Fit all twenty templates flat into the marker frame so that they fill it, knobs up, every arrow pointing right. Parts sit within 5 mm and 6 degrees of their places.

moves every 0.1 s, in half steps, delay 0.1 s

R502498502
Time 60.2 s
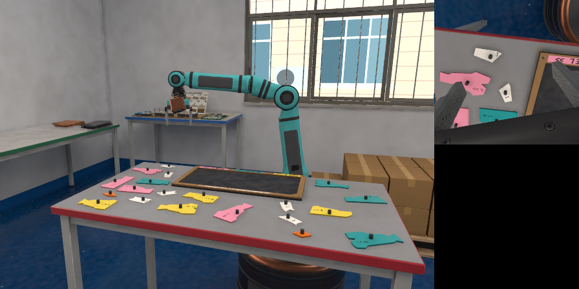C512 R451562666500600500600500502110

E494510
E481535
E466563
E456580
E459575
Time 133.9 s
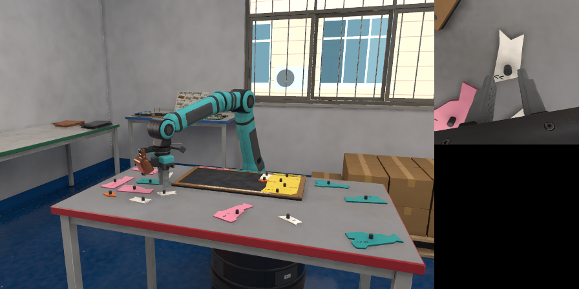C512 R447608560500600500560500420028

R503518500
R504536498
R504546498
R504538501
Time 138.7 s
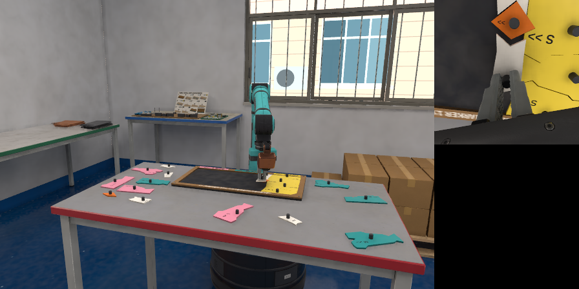C512 R549607580500600500600500505010

hold
hold
R500508502
R500520502
R500526502
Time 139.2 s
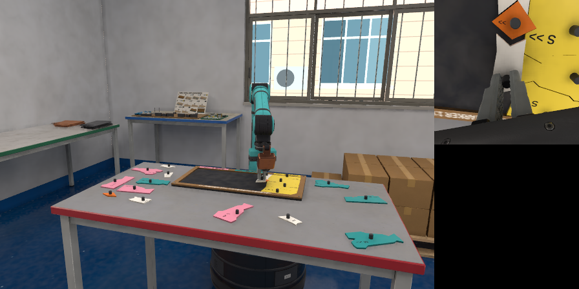C512 R549608580500600500600500505010

R500524502
R500518502
R502512502
R504506504
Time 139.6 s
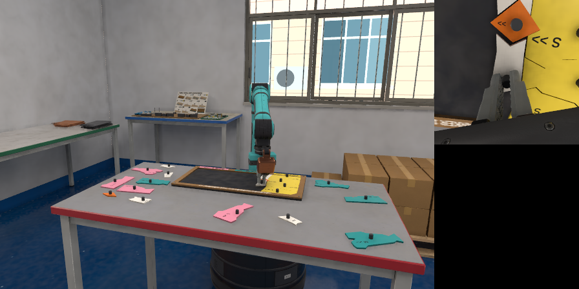C512 R549612580500600500600500505010

R506504508
hold
hold
hold
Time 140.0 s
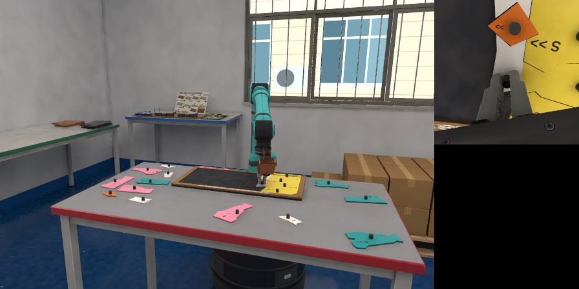C512 R549613581500600500600500505010

hold
R500498502500498500518
hold
hold
hold
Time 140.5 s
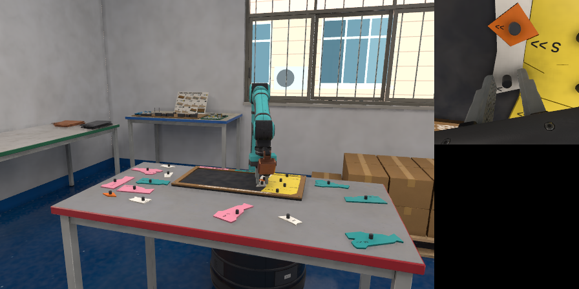C512 R549613581500600500600500506028

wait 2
R500478502
R498462502
R490454507
R473462512
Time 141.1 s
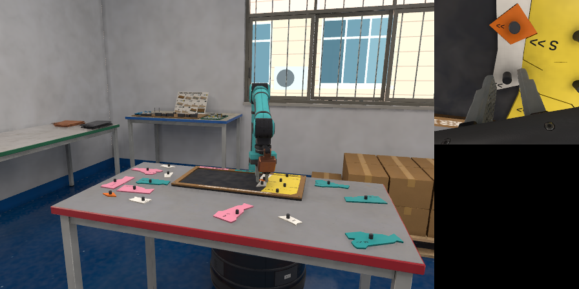C512 R549610581500600500600500506028

R436470526500502500500
R401474542
R368476554
R352480562
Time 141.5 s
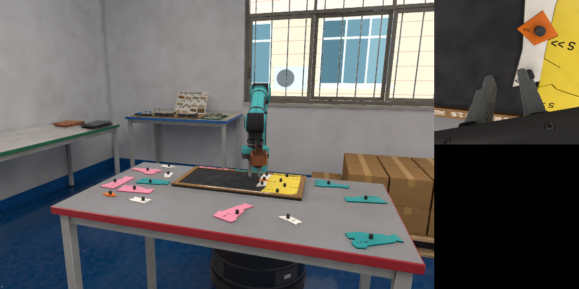C512 R539605585500600500600499505028

R344484564
R342488566500502502500
R340492568
R340494568
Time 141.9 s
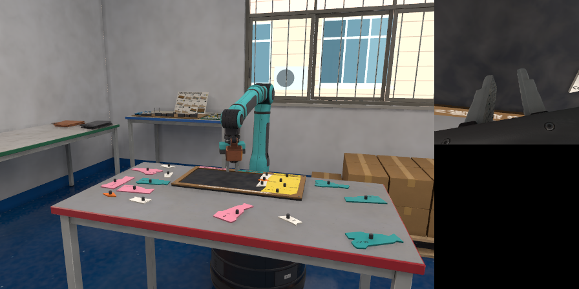C512 R514603595501600500600499505028

R341496567
R341498567
R339500567502502502500
R339502567
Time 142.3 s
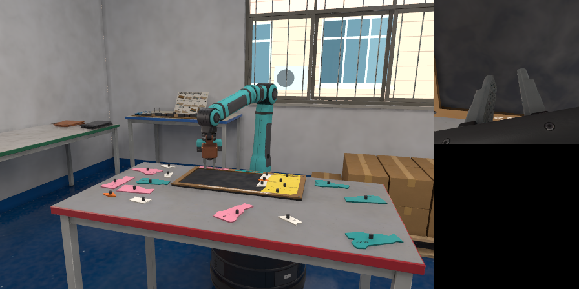C512 R489602605501600499600499504028

R339506567
R342508566
R350510563
R360512559
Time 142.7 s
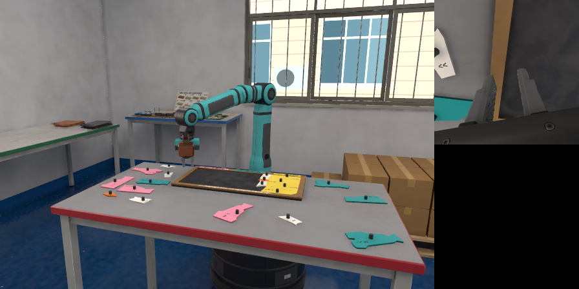C512 R464603616501600500600499503028

R382514550
R407514539
R437514526500502502500
R463512517
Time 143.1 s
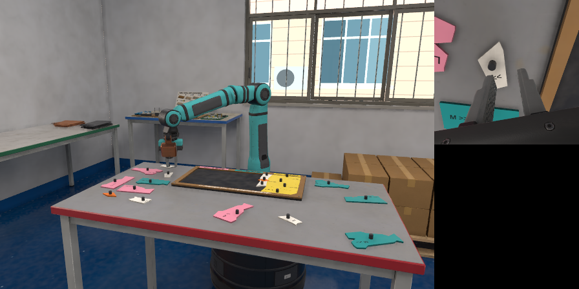C512 R445606623501600500600499503028

R484508509
hold
hold
hold
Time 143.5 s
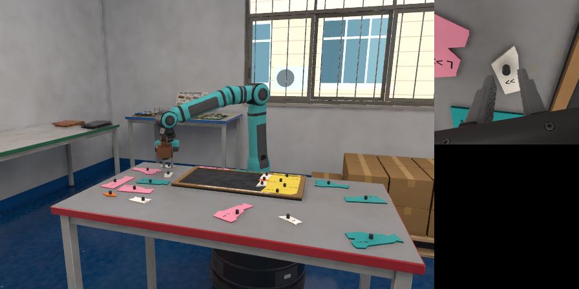C512 R441608625501600500600499502028

hold
hold
R502496500
R504496500
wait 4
R502518500
R502538500
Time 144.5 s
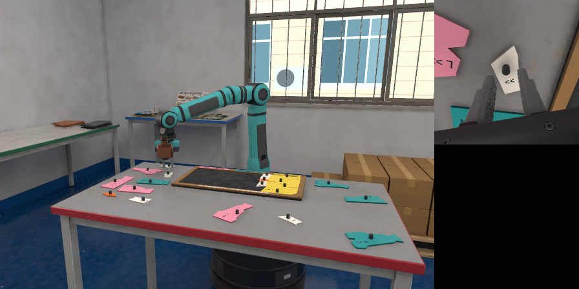C512 R442607625500600500600500502028

R502546500
R502538502
R502522502
hold
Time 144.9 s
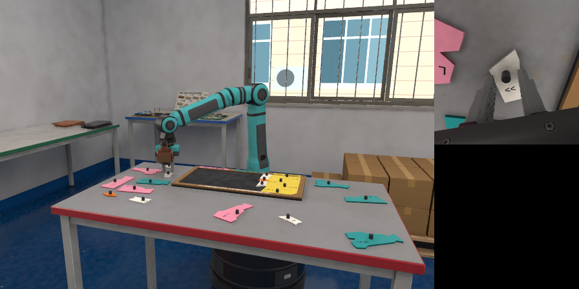C512 R442614624501600500600499502028

hold
hold
hold
R502498502500500500472
hold
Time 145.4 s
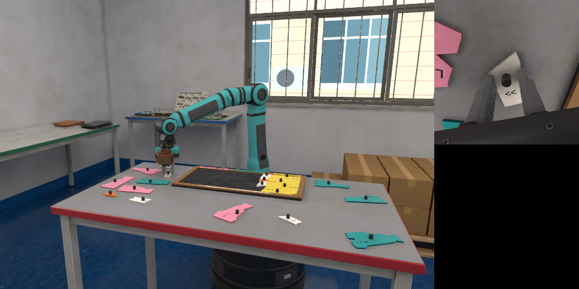C512 R441615624500600500600500502028

hold
hold
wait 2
R502468500
R504442500
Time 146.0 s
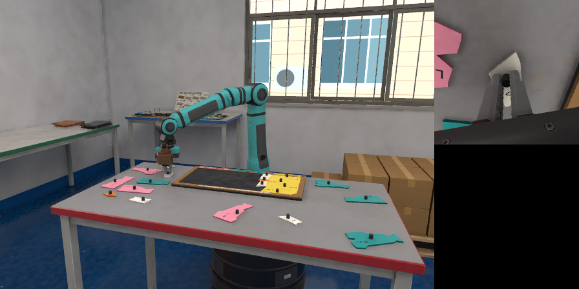C512 R441615625501600500600499502010

R514434494
R530448487500502502500
R565466470500506500500
R597472452500512500500
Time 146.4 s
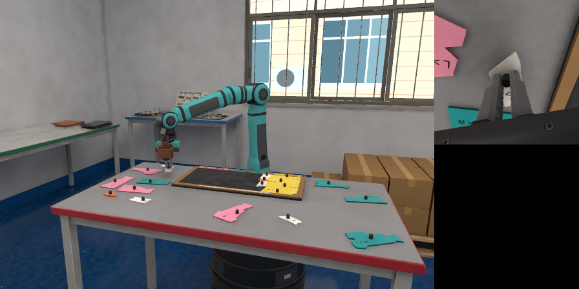C512 R443607624500600500600500502010

R629476436500514500500
R646478428500516500500
R652484424500516500500
R655486423498518498500
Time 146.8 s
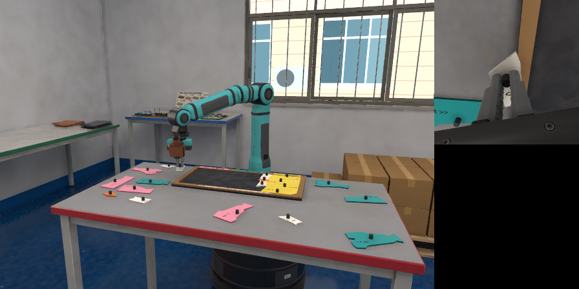C512 R460603615500600501600500495010

R655490423498518498500
R658492423498518498500
R656496423500518498500
R657498423500518498500
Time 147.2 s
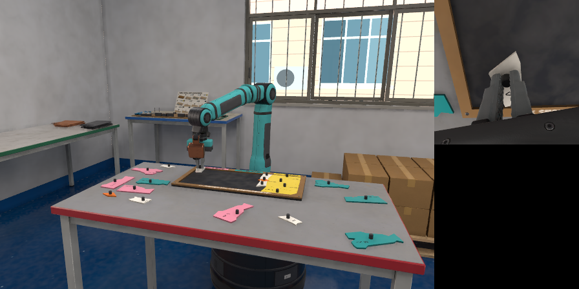C512 R485602602499600501599501486010

R655500423500518498500
R656502422498518498500
R657504422498518498500
R656508422498518499500
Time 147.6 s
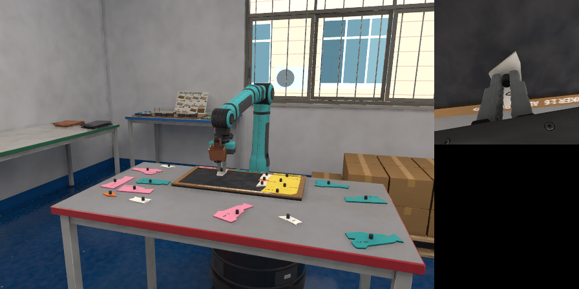C512 R509602590499600501597501476010

R648510426499516498500
R638512431499514498500
R616514443499512498500
R592516455499510498500
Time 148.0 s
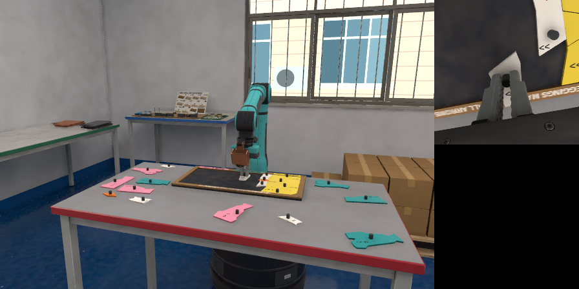C512 R533603578499600501594501467010

R562514471499508498500
R536512482
R518510491
hold
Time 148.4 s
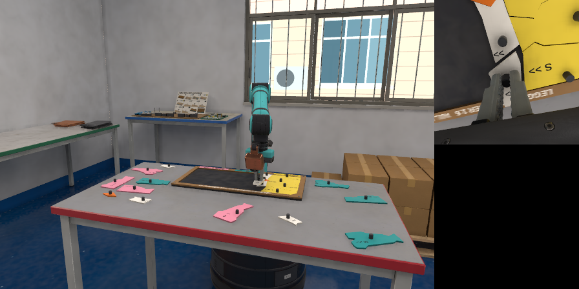C512 R545606571500600501593501463010

hold
R501500502
hold
hold
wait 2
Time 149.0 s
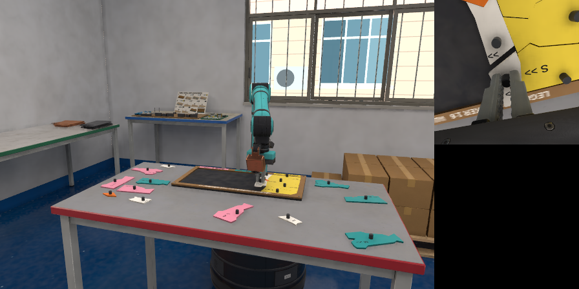C512 R546607571500600501593500462010

R497498503
hold
hold
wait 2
R501510502
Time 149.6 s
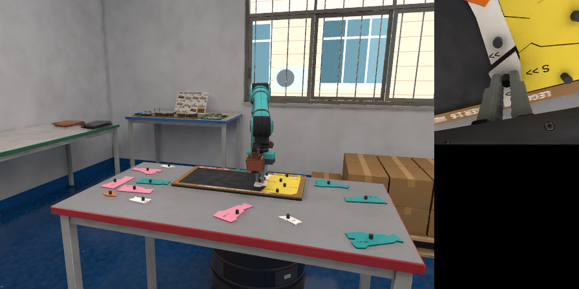C512 R546607571500600501593500462010

R501520502
R500526500
R500524500
R501518502
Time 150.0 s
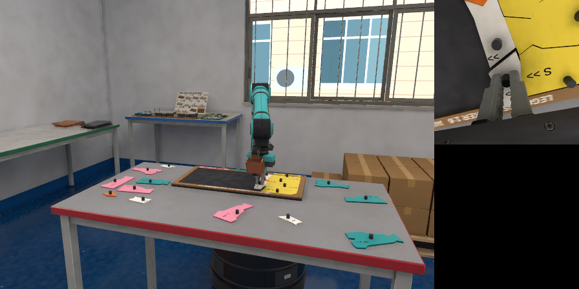C512 R546610571500600501593500462010

R501512502
R501506502
R503504501
hold
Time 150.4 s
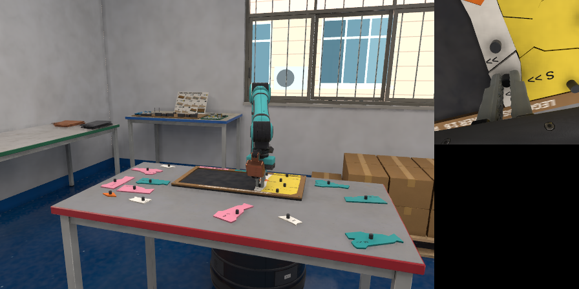C512 R546613571500600501593500462010

hold
hold
R501498502500500500518
hold
hold
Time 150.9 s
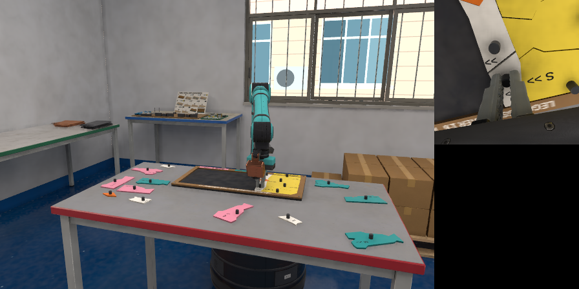C512 R546613571500600501593500462012

hold
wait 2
R499478503
R501460502
R511454500
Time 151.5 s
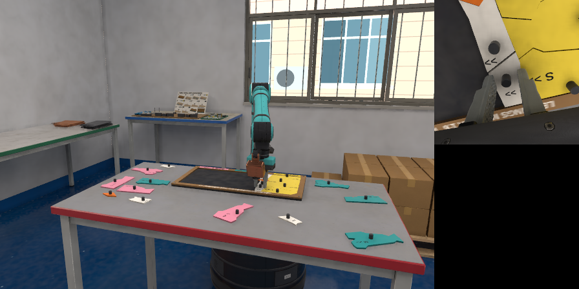C512 R546613571500600501593500462028

R528462495
R567470484
R603472471
R636476462
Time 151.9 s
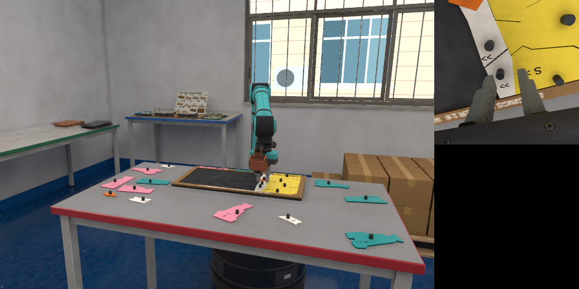C512 R550606570500600501593500462028

R652480460499502498500
R661484456
R664488457499502498500
R664492456
